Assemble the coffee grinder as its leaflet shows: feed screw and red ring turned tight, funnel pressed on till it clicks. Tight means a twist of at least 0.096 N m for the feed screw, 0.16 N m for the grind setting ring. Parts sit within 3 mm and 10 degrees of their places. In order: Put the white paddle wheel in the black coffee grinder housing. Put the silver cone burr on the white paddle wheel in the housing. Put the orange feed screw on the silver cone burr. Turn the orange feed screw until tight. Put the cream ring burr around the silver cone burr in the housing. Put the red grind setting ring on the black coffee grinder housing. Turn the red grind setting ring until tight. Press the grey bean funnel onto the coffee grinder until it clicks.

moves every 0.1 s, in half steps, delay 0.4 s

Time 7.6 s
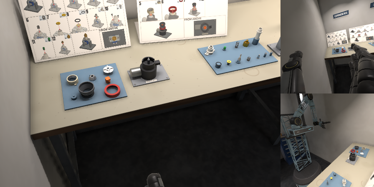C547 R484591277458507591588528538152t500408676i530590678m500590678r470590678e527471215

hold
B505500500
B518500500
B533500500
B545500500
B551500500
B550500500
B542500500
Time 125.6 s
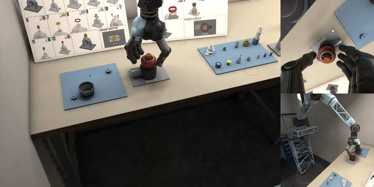C547 R506652438500600500407500536069t500453676i530544678m500545678r470544678e561501376

R500500500497402500500
R500500500498406501500
R500500500500436500500
R499500498500472500500
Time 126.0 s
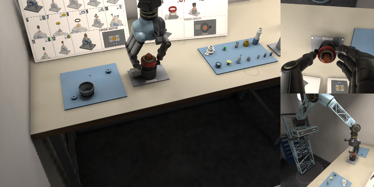C547 R506652438500600501407501462069t500453676i530544678m500545678r470544678e571505381

R500500500
hold
hold
hold
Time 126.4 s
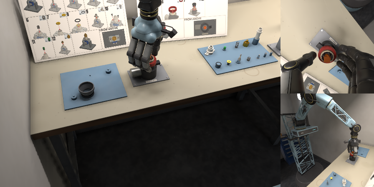C547 R506652438500600500448500415069t500453676i530544678m500545678r470544678e578509384

R499500498500502500500t500503500i500497500m500497500r500497500
R500500500500504500500t500506500i500494500m500493500r500494500
R500500500500504500500t500509500i500491500m500490500r500490500
R500500500500504500500t500511500i500489500m500489500r500489500
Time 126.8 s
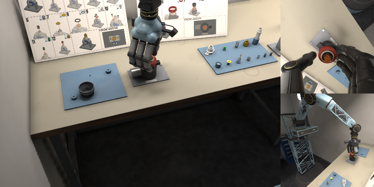C547 R506652438500600500450500413069t500453676i530544678m500545678r470544678e578509385

Rt500512500i500488500m500489500r500488500
R502500499500506500500t500504499i500499500m500497499r500499500
R502500499500520500500t500512497i500498499m500492498r500498499
R502500499500540500500t500521493i500495497m500487496r500495497
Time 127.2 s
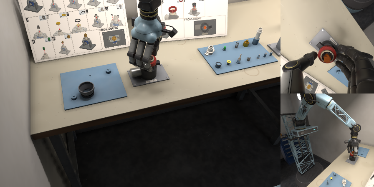C547 R506652438500600500448500414059t500458676i530539678m500539679r470539678e578509384

R500500500500564500500t500524492i500492497m500485496r500492497
R499500498500586500500t500524493i500492498m500482496r500491498
R496498495501598502500m500480496
R496498495503600500500i500493499m500479496r500497500
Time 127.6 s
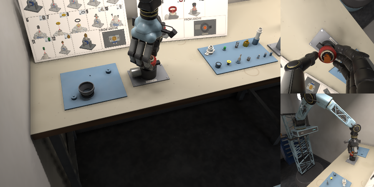C547 R506652438500600500442500418054t500461676i530532678m500538679r470532678e577508384

R496498495502602499500i500494499e458482478
R496498495500602500500
R495498497500602500500
R495498497500602500500
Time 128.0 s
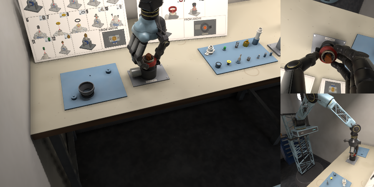C547 R507653438500600500407500462052t500463675i530528676m500539678r470524676e571505381

R495498497500604500500
R493498498500606500500
R493498498502608499500
R493498498502608499500
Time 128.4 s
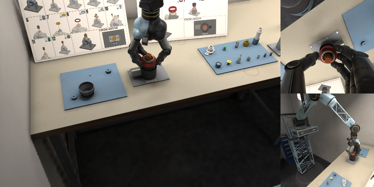C547 R507653438500600500406500535052t500463675i530527676m500539679r470524676e563502377

R493498501500606500500
R493498501501606502500
R494498502501608502500
R494498502500608500500
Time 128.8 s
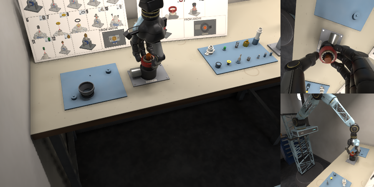C547 R507653437500600500457500590052t500463675i530527677m500539679r470524676e553500372

R494498502500608500500
R494498502500608500500
R497498503500598500500
R497500503500584500500m500478495r500496498
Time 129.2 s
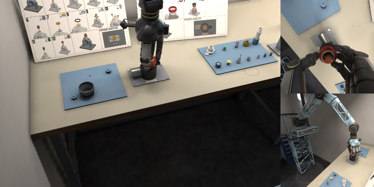C547 R507653437500600500533500595052t500464675i530527677m500539679r470524676e543499366

R500500503502566499500
R498500501500550500500
R500498503501538502500
R501498502501528502500
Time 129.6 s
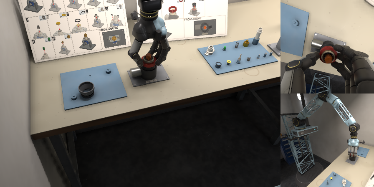C547 R506653437500600500589500546052t500464675i530527677m500540679r470524676e533501361

R500500500500518500500
hold
hold
R501498502500514503500
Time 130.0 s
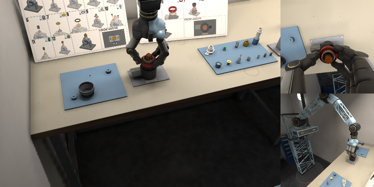C547 R506653437500600500600499508052t500464675i530527677m500540679r470524676e528502358

R501498502500528503500
R500500500500528500500
R500500500500526500500
R499498498500532500500t500521494i500497499r500493498
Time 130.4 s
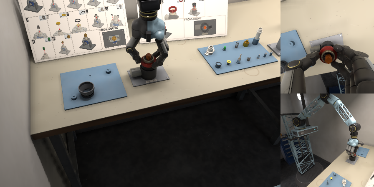C547 R506653437501600500600499500052t500464675i530527677m500540679r470524676e526503357

R500498497500536500500
R500500497500534500500
R500500497498530501500
Ri500501500r500490497
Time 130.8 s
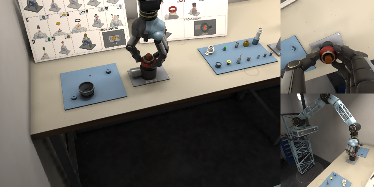C547 R506653438500600500598500482052t500465675i530525676m500540679r470527676e525503356

R499500496500510500500
hold
hold
Rt500516496i500502501r500494498
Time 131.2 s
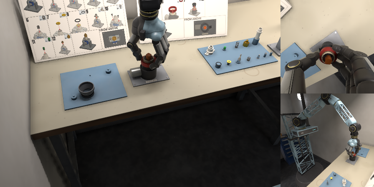C547 R506653438500600500593500462052t500465675i530523676m500540679r470527676e523505355

Rt500508501i500512504m500487499r500502501
Rt500486507i500548506m500506503r500536507
Rt500459505i500580493m500530503r500574496
Rt500447499i500585479m500548498r500585481
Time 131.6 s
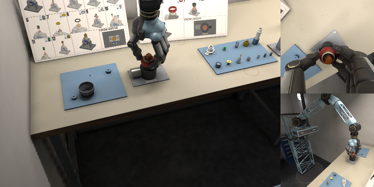C547 R506653438500600500592500460052t500465675i530523676m500540679r470527676e522505354

Rt500456495r500561475
Rt500477494m500523495
Rt500489497i500509492r500511491
Rt500493497
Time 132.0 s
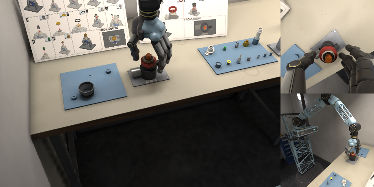C547 R506653438501600500591500459092t500442682i530584679m500558683r470579681e522505354

R499496498500498500500t500498499m500498500
R489484493504490499500t500504499m500494500
R476472487509480498500t500508500m500491500
R447466471516462494500t500510499m500491500
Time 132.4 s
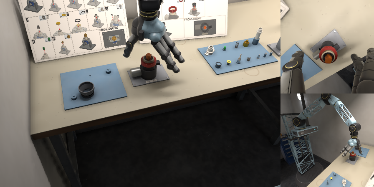C547 R506653438500600500591500458152t500409677i530622659m500590678r470624658e522505354

R423470458524448491500t500510499m500490500
R401474447530436493500t500509500m500490500
R391478442534428497500t500508500m500489500
R387484440537426503500t500507500m500489500
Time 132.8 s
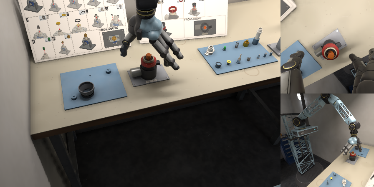C547 R503649436501600505595500468144t500414677i530624657m500582678r470625657e521502351

R387494440536424506500t500506500m500489500
R387508440534424513500t500507500m500496500
R394520445533426517500t500508500m500496500
R413534455527434519500t500508499m500497500e554512580
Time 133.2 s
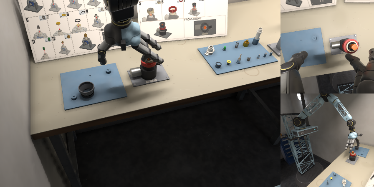C547 R482644426497596526599499516121t500425677i530624657m500569678r470625657e514493336

R434546464520444520500t500503500m500499500e557532599
R459548479513458518500t500503500i500498502m500489500r500498501
R482540491507472515500t500498500i500501500m500499500r500499500
R496522498502484509500t500502500r500501499
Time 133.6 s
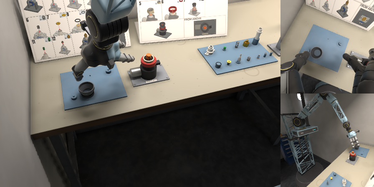C547 R459646414471587540577496564105t500433677i530624657m500561678r470625657e517489335

R500508500500494506500m500501500r500502499
R503502500t500505500m500501500
Rm500501500
hold
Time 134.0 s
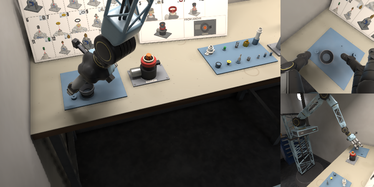C547 R451655410452580537557496582098t500435676i530625657m500556678r470623658e525496350

hold
R501500502
hold
hold
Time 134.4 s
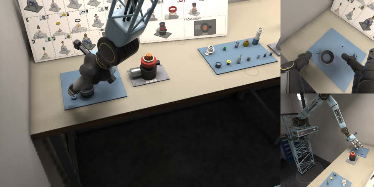C547 R451655410451579536556497583096t500438676i530625656m500558678r470625657e528497354

hold
R501512502t500502500m500497500
R501526502t500506500m500494500
R500534500t500509500m500490500
R500532500t500510500m500489500
R502526499t500508500m500489500
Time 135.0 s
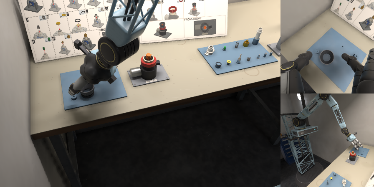C547 R451655410451579536556497583096t500439676i530625656m500558678r470625657e529497354

R500518500t500507500m500489500
R500508500t500508500m500488500
Rt500510500m500495500
Rt500512500m500495500
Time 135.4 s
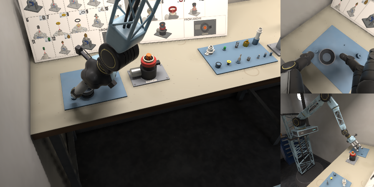C547 R451661410451579536556497583079t500447676i530625656m500549678r470625657e527502357

Rt500502499i500499501m500495499
Rt500507498i500497503m500484496r500497502
Rt500513496i500493506m500473492r500494505
Rt500520495i500491507m500469490r500493506
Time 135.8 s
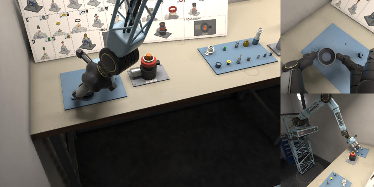C547 R451664410451579536556497583058t500455676i530625656m500537679r470625657e526504357

Ri500492507m500471491r500492506
R499498498t500520495i500492506m500470490r500492506
Ri500492506r500492506
Ri500492505r500492505
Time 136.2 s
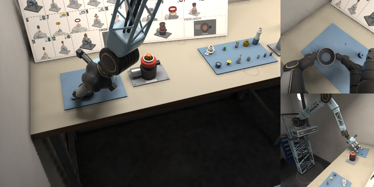C547 R451664410451579536556497583052t500458676i530622659m500534678r470622659e526504357

Ri500493505r500492505
R502494499i500494504r500492505
R500480500r500492505
R504458502500504500500i500500499r500493504
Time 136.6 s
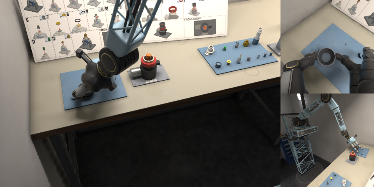C547 R451663410451579536556497583051t500459676i530612667m500533677r470612667e526504357

R512436505500510500500i500501499r500496502
R534420513500516500500i500499500
R562414527500522500500i500495503r500499500
R589424540500524500500
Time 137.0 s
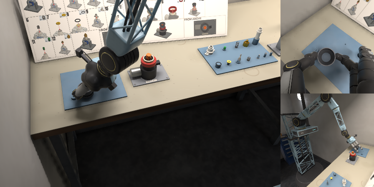C547 R451662410451579536556497583051t500459676i530604673m500533677r470603673e526502357

R604440549500524500500i500496502r500498501e540444477
R612460552499526498500r500497501e538460486
R613472554500526497500
R617484556502526499500i500498501
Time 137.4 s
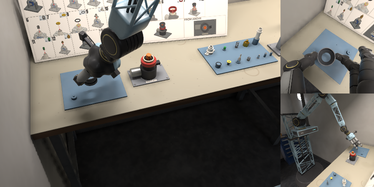C547 R458647413455579542565497576051t500459676i530603673m500533677r470598675e531489349

R620492556500524500500
R611500551500522500500
R595508545500520500500
R564520530502516499500
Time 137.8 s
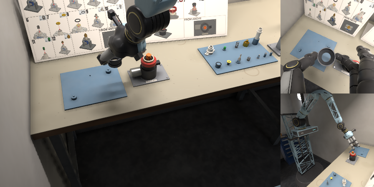C547 R480637424463579549578497563051t500459676i530599675m500533677r470595676e540480347

R531530516
R508528504e483520511
R500514500e487510503
Re492502499
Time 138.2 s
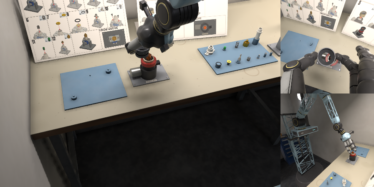C547 R504636435471579554587498550051t500459676i530597676m500533677r470595676e549478352

hold
R500500500
R500502500
R500504500498500501500
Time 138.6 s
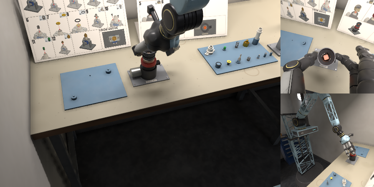C547 R508641437473579556588497547051t500459675i530597676m500533677r470595676e548482354

R499506498
R502506499
R502506499
R500508500
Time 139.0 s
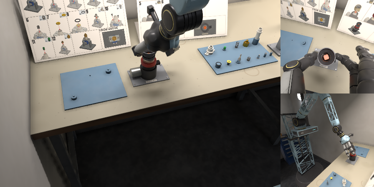C547 R508642437474579556588497546051t500459675i530597676m500533677r470595676e548482354

R500508500
R500506500
R500504500
R500504500
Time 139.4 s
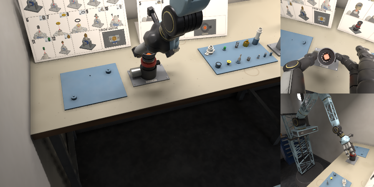C547 R508643437473579555588498547051t500459675i530597676m500533677r470595676e548483356

R500504500
R502504499
R502506499
hold
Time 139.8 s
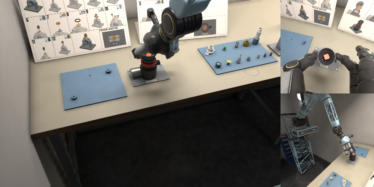C547 R508644437473579555588497547051t500459675i530597676m500533677r470595676e548484356

hold
hold
R500502500
hold
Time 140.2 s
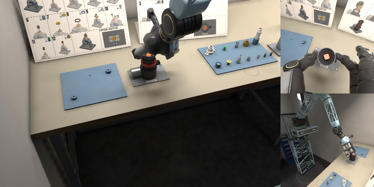C547 R508645437473579555588498547051t500459675i530597676m500534677r470595676e548484357

R500500500
hold
hold
Rt500515497m500477494
Rt500505499m500492498
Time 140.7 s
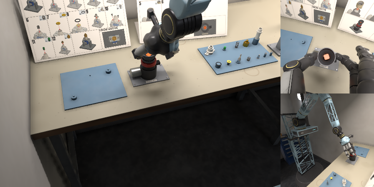C547 R508645437473579555588497547051t500459675i530597676m500534677r470595676e548484357

Rt500499500m500500501
R502502499m500501500
Rt500499500
R500502500t500499500
Rt500497500m500502500
Rt500493500i500509495m500509500r500510495
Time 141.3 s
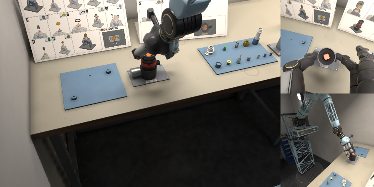C547 R508645437473579555588497546054t500458676i530597676m500535678r470595676e548484357

Rt500490500i500516491m500514500r500517491
Rt500489500i500516490m500514500r500517490
Rt500488500i500513491m500512500r500516489
Rt500488500m500510500r500514490
Rt500490500i500507494m500509500r500511492
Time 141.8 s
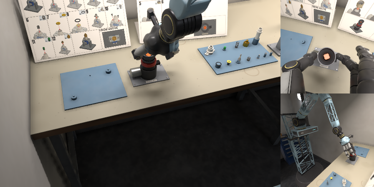C547 R508645437473579555588498547060t500455676i530599675m500539678r470597675e548484357

Rt500494500r500506495
Rt500498500i500505496
Ri500506495r500502498
hold
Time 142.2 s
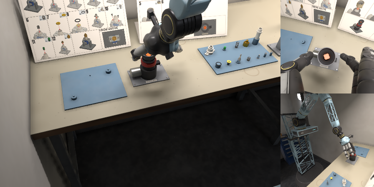C547 R508645437473579555588498547089t500442676i530614666m500554678r470618662e548484357

Ri500505496
Ri500505496
R500498500
R500492500i500504496
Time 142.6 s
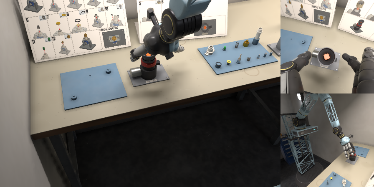C547 R508645437473579555588498547100t500437676i530618663m500560678r470622660e548484357

R502476499i500503497
R503458495
R510438481
R520424462
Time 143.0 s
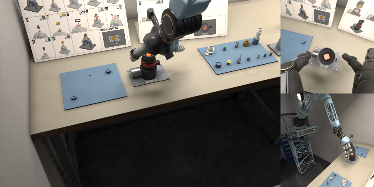C547 R508645437473579555588498547099t500437676i530622659m500560678r470623659e548484357

R532420439e529426426
R541426424e533426421
R541442421499500498500e535438429
R539458431e532450442
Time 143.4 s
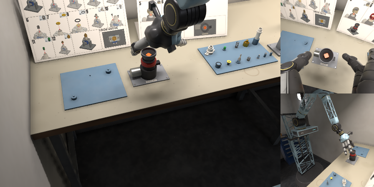C547 R509635434473579555589498546099t500437676i530625657m500560678r470623659e550478352

R530472449
R519482466
R509492482
hold
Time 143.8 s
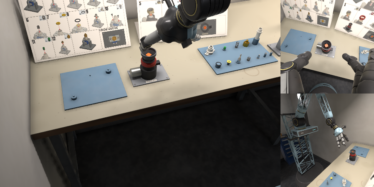C547 R517620419473579556589497546100t500437676i530625657m500560678r470623659e558463337

hold
hold
hold
hold
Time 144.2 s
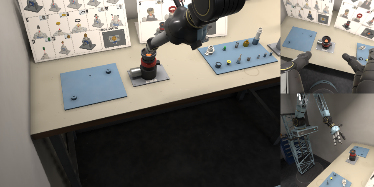C547 R521617413473579555589497546100t500437676i530625657m500560678r470623659e561458330

hold
hold
hold
hold
